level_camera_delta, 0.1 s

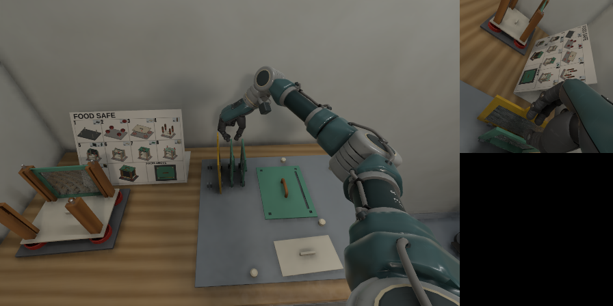R 7 474 575, -1 100 0, -100 -1 4, 12, tips 15 33 125, 24 60 125, 7 60 125, -10 40 66, -21 39 59. Base. Head -28 44. Camera 723, 0 69 72, 100 0 0

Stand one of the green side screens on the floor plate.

R521509517500491500500t499500500i500500500m500500500r500500500l501500500 B500500500
